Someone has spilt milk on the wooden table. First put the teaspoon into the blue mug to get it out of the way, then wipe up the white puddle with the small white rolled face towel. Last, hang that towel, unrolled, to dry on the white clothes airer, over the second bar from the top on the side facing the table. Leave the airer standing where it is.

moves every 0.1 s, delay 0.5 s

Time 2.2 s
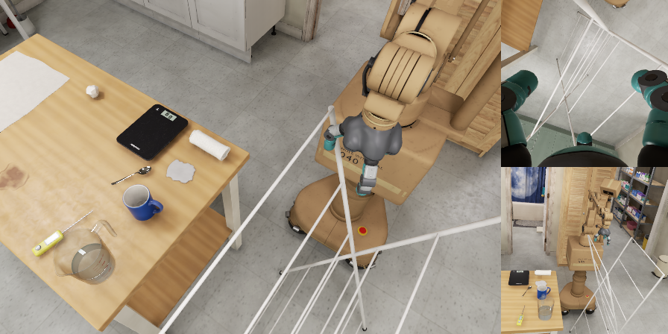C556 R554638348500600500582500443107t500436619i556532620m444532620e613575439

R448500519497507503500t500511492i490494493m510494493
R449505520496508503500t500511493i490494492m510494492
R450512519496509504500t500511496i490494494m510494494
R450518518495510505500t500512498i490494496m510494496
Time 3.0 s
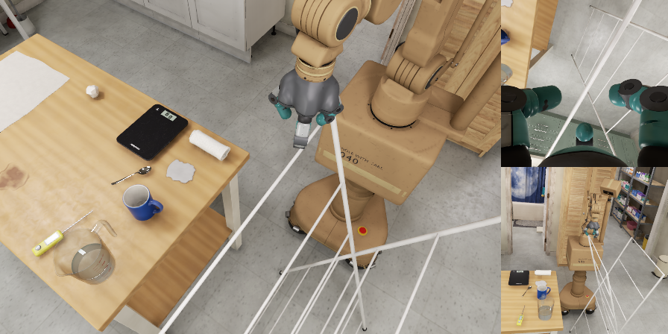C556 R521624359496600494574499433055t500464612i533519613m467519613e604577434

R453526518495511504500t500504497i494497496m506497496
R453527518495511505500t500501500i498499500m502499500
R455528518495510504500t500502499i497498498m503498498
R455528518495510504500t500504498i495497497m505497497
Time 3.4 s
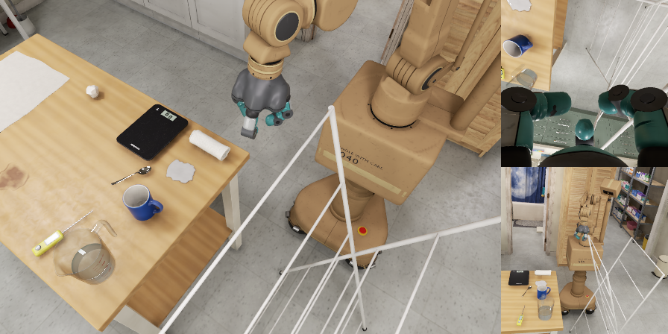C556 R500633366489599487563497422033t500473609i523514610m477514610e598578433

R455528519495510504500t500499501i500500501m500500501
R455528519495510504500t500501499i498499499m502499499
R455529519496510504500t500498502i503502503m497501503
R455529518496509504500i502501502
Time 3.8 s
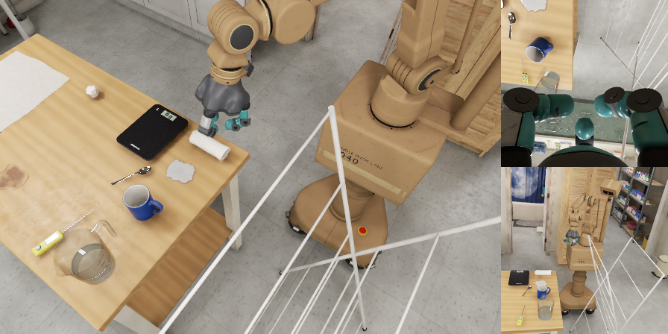C556 R480644374481596482550494413025t500477608i520511608m480511608e588581432

R456528518495509503500
R456528519495510503500
R456528519496510504500
R455528518496509504500
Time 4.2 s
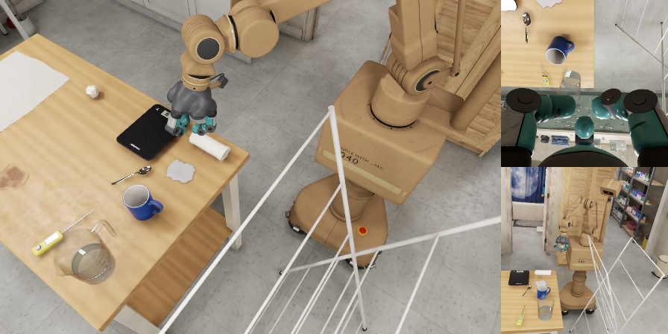C556 R461656383473594478537489408021t500478608i518510608m482510608e576586431

R455528518495509504500
R455528518495510504500
R456528519496510504500
R457527518496509503500
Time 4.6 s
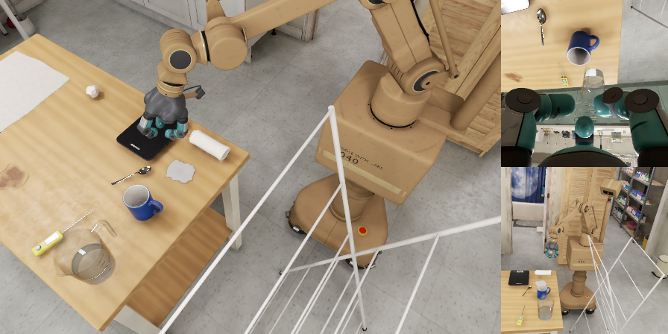C556 R441669391466591476524484404024t500477609i519511609m480511609e562595431

R462524515496508503500
R468520512496507503500
R478513509498505503500
R487508506499503502500
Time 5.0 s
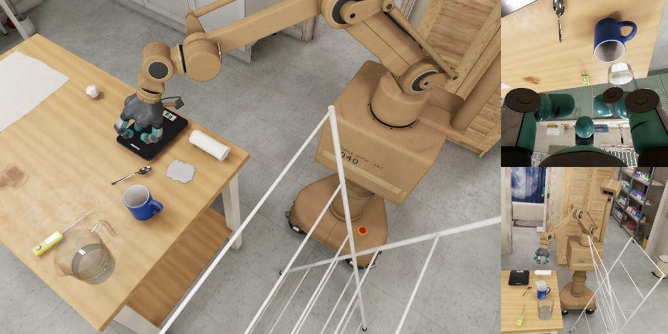C556 R422681399457587475512478403025t500477609i519511609m480511610e548608432

hold
R499500500
R500499499500500500500
R500500500
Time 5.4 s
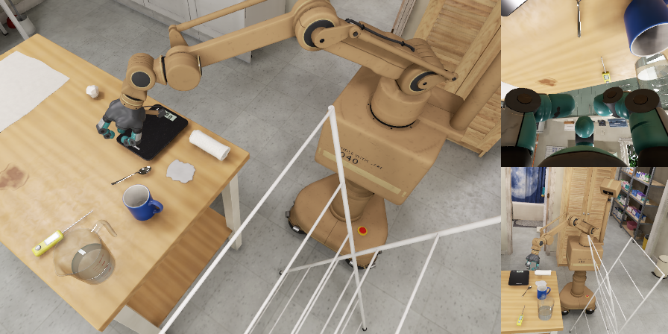C556 R405692406451584476501473404025t500477609i519511609m480511610e537624434

hold
R501503500e500503500
R501508500e500509500
R500515500e500516500
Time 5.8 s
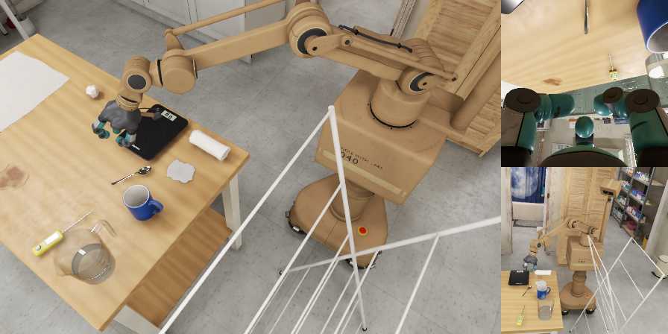C556 R402694408449583476499472404025t500477609i519511609m480511610e535628435

R500521500e500520500
R500526500e499522500
R500524500e499521500
R500518500e500519500
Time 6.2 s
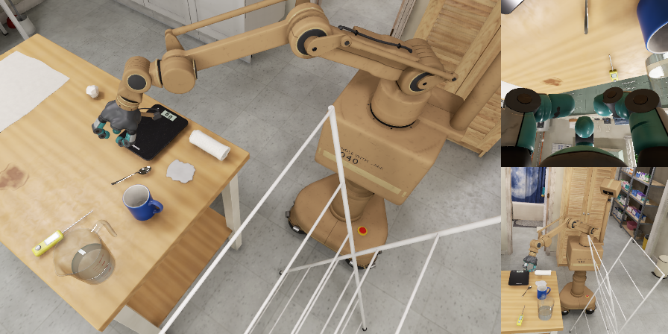C556 R402695408449583476499472404025t500477609i519511609m480511610e535629435

R501517500e501519500
R501519500e501520500
R500521500e500521500
R500519500e500520500
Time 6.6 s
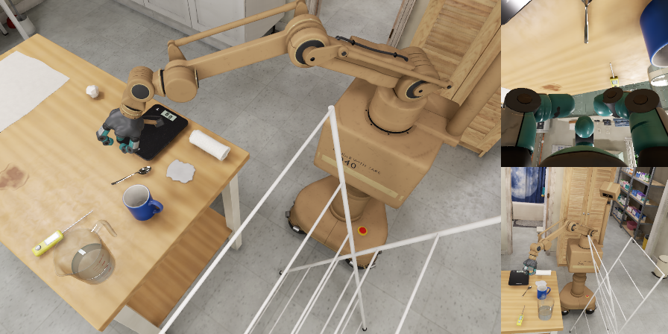C556 R402704407449583476499472404025t500477609i519511609m480511610e535637434

R501518500e500519500
R501519500e500520500
R500521500e500521500
R500520500e500520500
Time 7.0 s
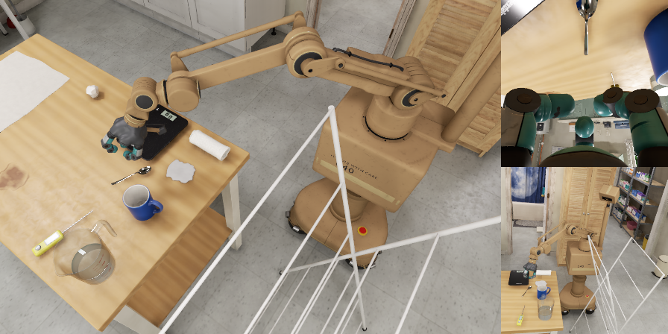C556 R402713407449583476499472404025t500477609i519511609m480511610e535646434

R500519500e500520500
R500517500e500520500
R500514500e501518500
R501508500e501512500
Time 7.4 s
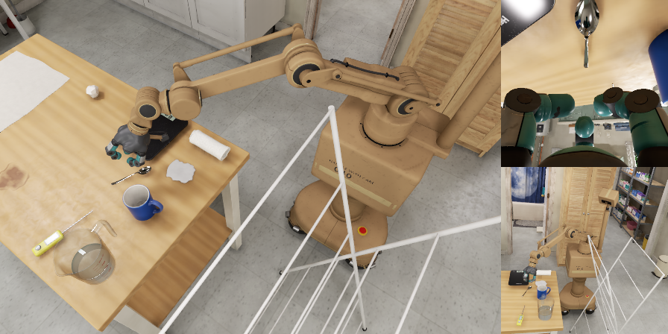C556 R402721407449583476499472404025t500477609i519511609m480511610e535654434

hold
hold
hold
hold
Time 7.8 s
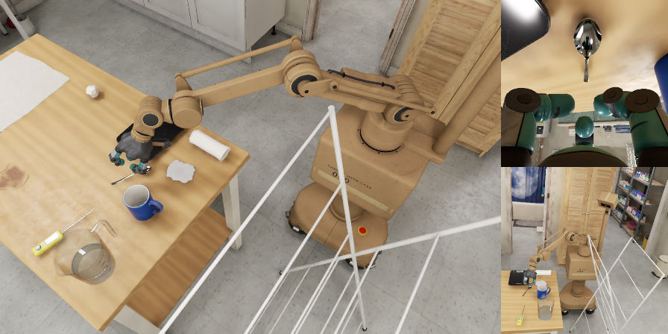C556 R402730407449583476499472404025t500477609i519511609m480511610e535663434

hold
R498502499t500503500i498499500m502499500
R495505498t500502499i497498498m503498498
R492509495500500499500t500501500i499499500m501499500
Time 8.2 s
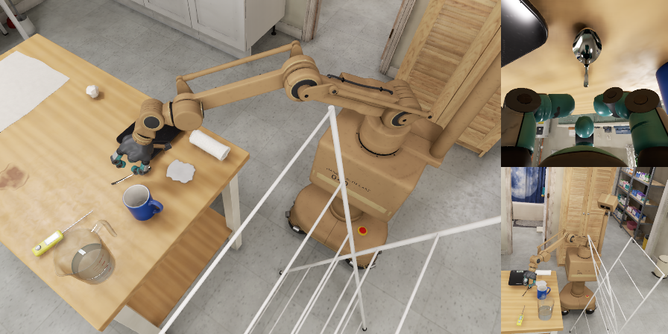C556 R402732407449583476499472404025t500477609i519511609m480511610e535666434

R489513493t500501500i499499499m501499499
R488515492t500503498i496498497m504498497
R489514493501500500500t500500501i499500500m501500500
R492512496t500502499i497498498m503498498
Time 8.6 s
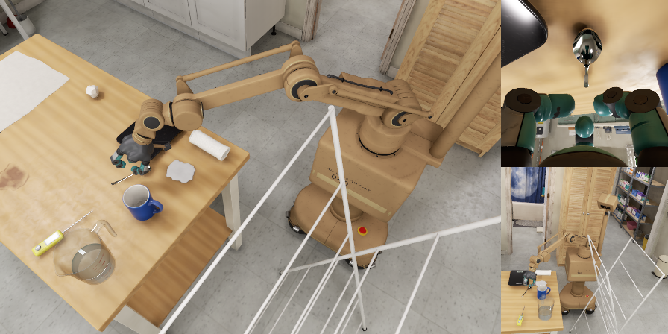C556 R402732407449583476499472404024t500477609i519511609m480511610e535667434

R495511498500500500500t500499501i501501502m499501502
R498510499
R499509499t500499501
R499506499
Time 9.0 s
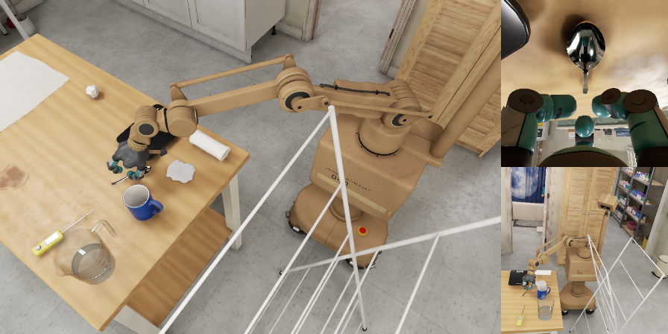C556 R397737405450584476499472404020t500480609i517510608m482510609e531677433

R499504500
hold
Ri501501501
Ri502501502
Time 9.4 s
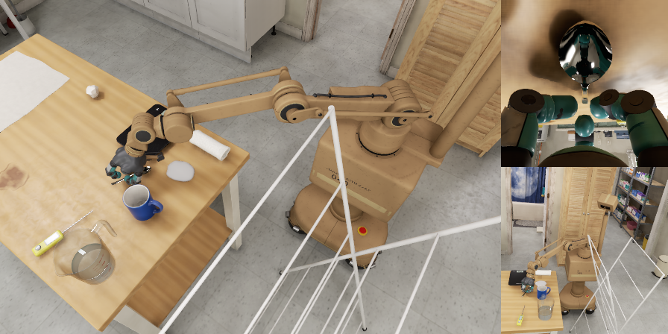C556 R395742403451584477499473404018t500480609i516509608m483510609e529686432

hold
Rt500502500i499500504m502499503
Rt500505500i496498503m505497502
R499503501
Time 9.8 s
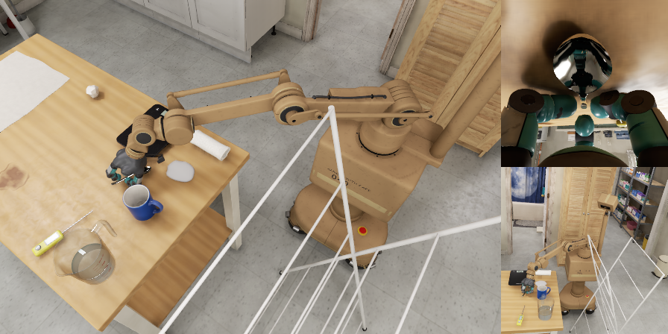C556 R394744403451584477499473404019t500480609i516509608m483510609e528688432

Rt500505500i496498500m505497499
Rt500505500
Rt500505500i497498499m503498498
R499502501t500505499m503498498
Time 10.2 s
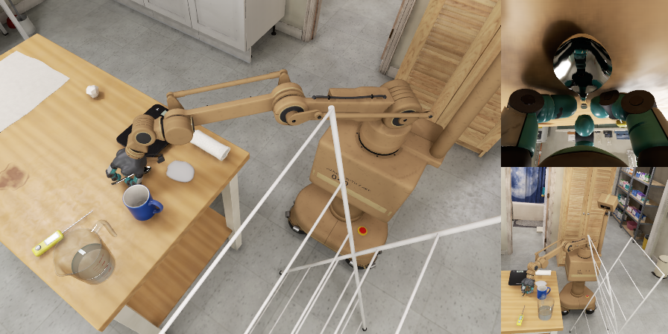C556 R395744403451584477499472404018t500480609i516509609m483510610e528689432

Rt500499500i501500501m503498498
Rt500499500m503498499
Rm503498499
Rm503498499
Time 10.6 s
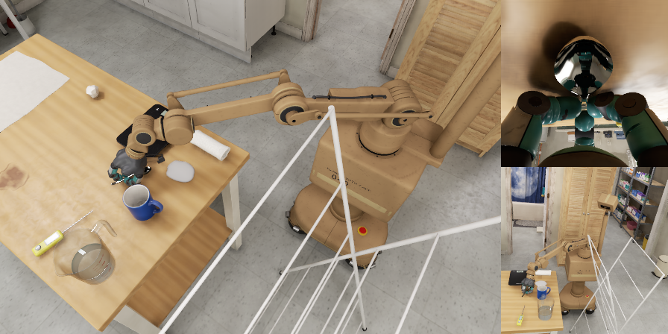C556 R395744403451584477499472404008t500486610i512507611m488507611e528689432

Rt500502498i498499498m501499498
Rt500503497i496498497m502499497
hold
Rt500503498
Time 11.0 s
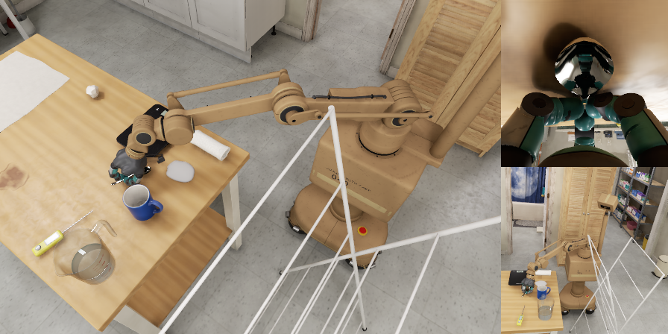C556 R395744403451584477499472404004t500487610i511507611m491505610e528688432

Rm502499498
hold
hold
R499500500
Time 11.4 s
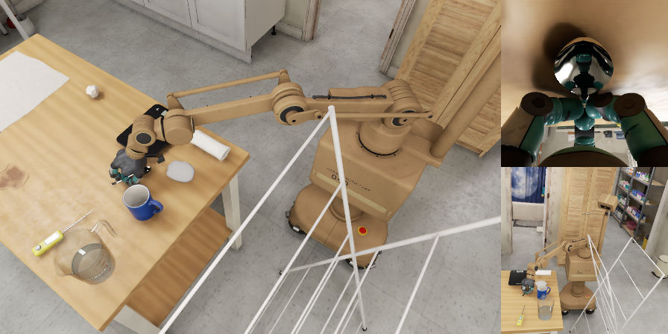C556 R395744403451584477499472404002t500488609i511506610m492505609e528688432

R499498500
R499495500
R500492500t500502499i498499498m501499499
R501488500
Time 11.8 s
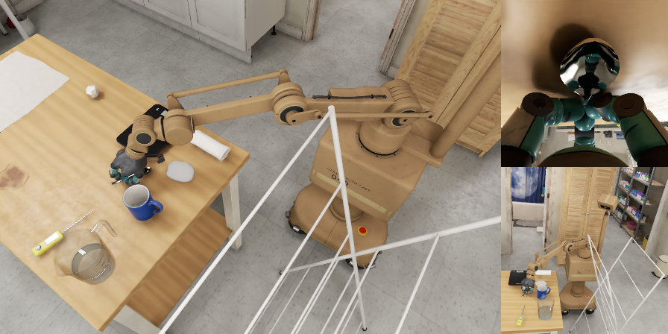C556 R395744403451584477499472404001t500488609i511506610m492504608e528688432

R501486500
R501484499
R501482498t500499501i500500501
R502485498t500501500i498499499
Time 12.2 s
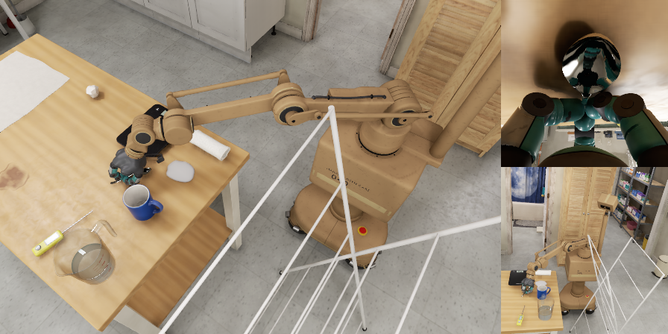C556 R394743403451584477499473404001t500488609i511506610m492504608e528689432

R501491499t500502498i496498497m503498497
R500496499
R500498500t500503498
hold
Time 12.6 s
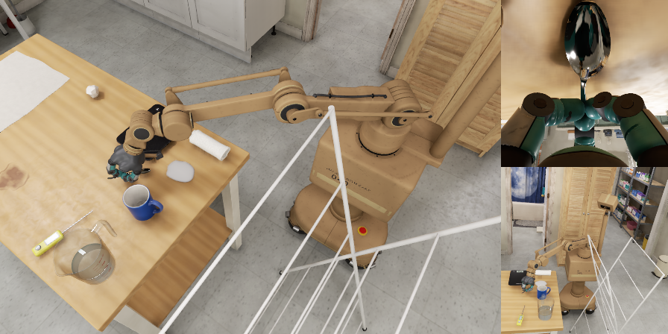C556 R394738403451584477499473404001t500489609i510506610m492505608e529686432

hold
R500498500
R500495500
R501488499499499501500
